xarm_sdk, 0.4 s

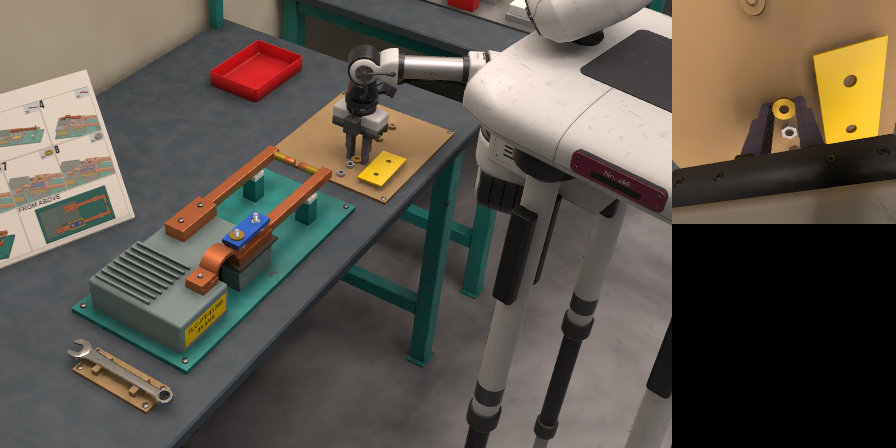R 681 -126 870, 0 0 -100, -98 -18 0, 25. Base. Camera -378 1173 2044, 50 -59 -63, -73 -68 5
arm.set_servo_cartesian([681.4, -126.0, 870.0, 180.0, 0.1, -79.8])
arm.set_gripper_position(191)
base.move(0.0, 0.0, 0.0)

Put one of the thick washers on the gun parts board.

arm.set_servo_cartesian([681.4, -126.1, 867.5, 179.9, 0.1, -79.8])
arm.set_gripper_position(276)
base.move(0.1, 0.0, 0.0)
